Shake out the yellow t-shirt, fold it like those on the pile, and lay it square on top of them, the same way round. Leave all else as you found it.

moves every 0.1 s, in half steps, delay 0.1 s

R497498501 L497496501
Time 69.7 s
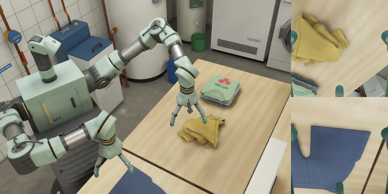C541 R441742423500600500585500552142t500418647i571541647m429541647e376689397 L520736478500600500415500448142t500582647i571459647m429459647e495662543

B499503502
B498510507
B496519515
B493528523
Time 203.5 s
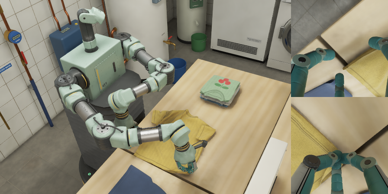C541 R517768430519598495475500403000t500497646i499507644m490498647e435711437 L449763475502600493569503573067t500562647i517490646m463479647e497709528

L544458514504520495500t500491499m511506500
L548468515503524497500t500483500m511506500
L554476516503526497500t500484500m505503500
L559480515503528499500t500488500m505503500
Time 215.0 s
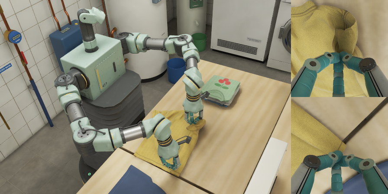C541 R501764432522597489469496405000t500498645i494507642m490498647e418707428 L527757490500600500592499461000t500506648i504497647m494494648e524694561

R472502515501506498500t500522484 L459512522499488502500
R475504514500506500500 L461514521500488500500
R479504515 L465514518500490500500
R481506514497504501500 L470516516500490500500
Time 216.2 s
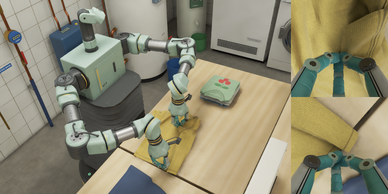C541 R491770438521597486462495407000t500498645i494507642m490498647e412709425 L511769497500600500598499478000t500506648i504497647m494494648e527702566

R495506507 L495510507500496500500
L496504505
hold
hold
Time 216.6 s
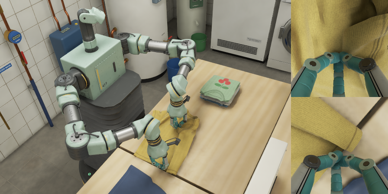C541 R490772438520597486461494408000t500498645i494507642m490498647e412710425 L510771498500600500598500480000t500506648i504497647m494494648e528705566

hold
hold
hold
L502496501
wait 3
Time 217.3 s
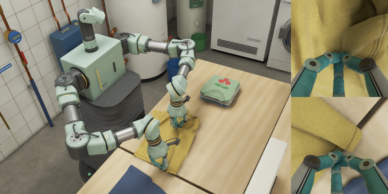C541 R490772438520597486461495408000t500498645i494507642m490498647e411710425 L510771498500600500598500480000t500506648i504497647m494494648e528704566

hold
L499494502500502500500
R498494504500498500500 L502492501500504500500
R497484501501492503500 L504488502500506500500
R496472500501484507500 L506486500500508500500
R496460498503478510500 L508488501500510500500
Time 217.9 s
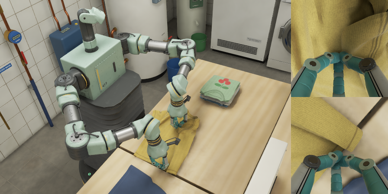C541 R490771438519597487464495407000t500498645i494507642m490498647e411709425 L510770498500600500597500478000t500506648i504497647m494494648e527703566

R496452500501472513500 L510490502500510500500
R493450501501466513500 L510492502500510500500
R488452504500462515500 L510494502498510499500
R483458506501460513500 L510496502498512499500
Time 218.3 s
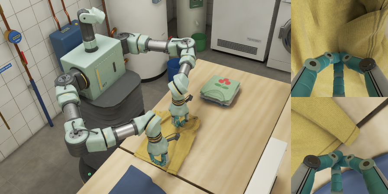C541 R489764438515598490479494402000t500498645i494507642m490498647e412705425 L512769498500600500596500472000t500506648i504497647m494494648e527702566

R478464506502458512500 L510498502500512500500
R475468507501458509500 L508502501500512500500
R474470507501458509500 L506504500500510500500
R469476511501460509500 L506506500500510500500
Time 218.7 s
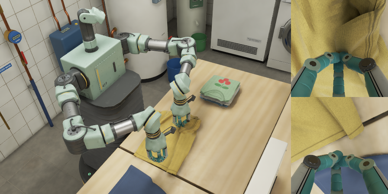C541 R485758439509599494505494400000t500498645i494507642m490498647e411701425 L514769498500600500594500465000t500506648i504497647m494494648e528702566

R469482513501464509500i484480481 L506506500500508500500
R471488514501468507500 L506508500500508500500
R476492512500474504500 L504506500
R482496508500484504500 L502504501500504500500
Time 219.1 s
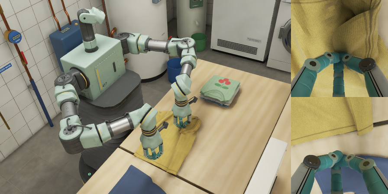C541 R480754440506600496528495404000t500498645i494507642m490498647e409700425 L515770497500600500592500460000t500506648i504497647m494494648e527702566

hold
hold
hold
R494498509500496500500i483482481m535487472 Lt500489494
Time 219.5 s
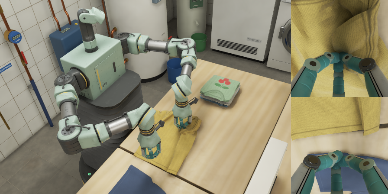C541 R478754441504600497535496406000t500498645i494507642m490498647e408700424 L516771497500600500591500459000t500506648i504497647m494494648e527703566

R486498514500490500500t500513490i490487488m526492480 Lt500495496i496503496m507506494
R478498521501484503500t500495498i507496499m508503493 Lt500508498i507497498m495499497
R475498524501480503500t500486501i520504505m493511499 Lt500513500i515492500m487495499
R475500531501476503500t500484502i522505506m492512500 Lt500515499m486494499
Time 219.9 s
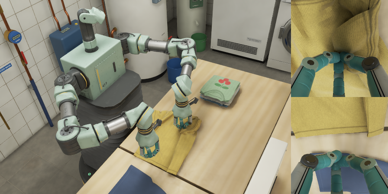C541 R475754443504600498541496409000t500494644i497507641m489499646e406700424 L515771497500600500591500459003t500510646i507496645m492494646e527703566

R473500534501474503500t500487503i517504505m492508502e493512497 Lt500511500m490495501
R471502540501472503500t500493501i509501502m496505501e496512498 Lt500505499
R470502546500470504500e503512499 Lt500501500i502499500
R471504551500470504500i502500500m500502500 L498492504
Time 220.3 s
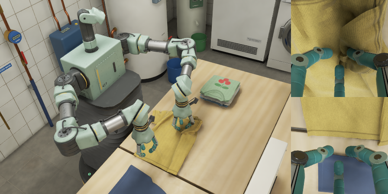C541 R470755450502600499558498418025t500479647i517510647m482510647e404701423 L515771497500600500591500459030t500523646i519489647m480489647e527703566

R473506551500470504500 L498486504
R475514550501472503500 L496480505
R477518551501474503500 L496474505
R481526551502476501500 L497470503
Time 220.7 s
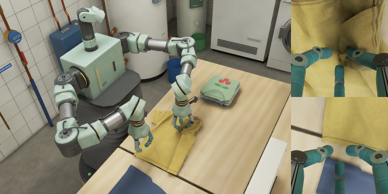C541 R466757458501600499570499429026t500479647i518511647m482511647e405702423 L515769497500600500591500459030t500523646i520489647m480489647e527701566

R485534548502478501500 L498472504
R490538546502482501500 L498476504
R492536540500486500500 L498480506
R495522528
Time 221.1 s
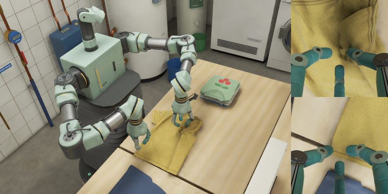C541 R463764467500600500579500439026t500479647i518511647m482511647e408707424 L515765498500600500591500459030t500523646i520489647m480489647e527698566

R498508514500496500500
hold
hold
hold
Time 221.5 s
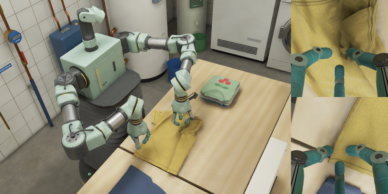C541 R463766469500600500581500441026t500479647i518511647m482511647e409708424 L515764498500600500591500459030t500523646i520489647m480489647e527698567

L493492506498494499500t500499500i499500500m501500500
L489488511498486499500
L482484517500478500500
L479484520500474500500
L475484520500472500500
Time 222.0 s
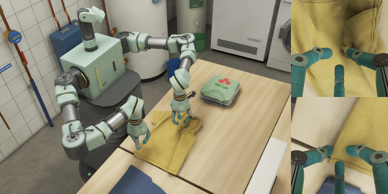C541 R463766469500600500581500441026t500479647i518511647m482511647e409708424 L513763499500600500594499465028t500522646i519489647m481489647e528697568

L474482522500470500500
L472482525500466500500
L470484527500464500500
L466488529499462502500
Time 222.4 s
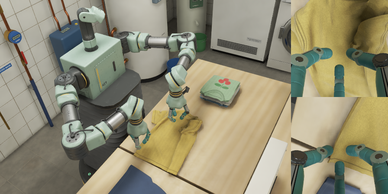C541 R463766469500600500581500441026t500479647i518511647m482511647e409708424 L509760502501600500599499483028t500522646i519489647m481489647e529696570

L465492529499460502500
L464494531500458500500
L462494530500458500500
L460496529500458500500
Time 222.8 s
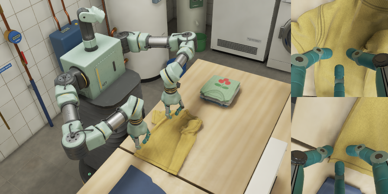C541 R463766469500600500581500441026t500479647i518511647m482511647e409708424 L503758507501600499600500508028t500522646i519489647m481489647e530698573

L461500532502458501500
L461504532502458501500
L461506532500460500500
L461508532499460502500
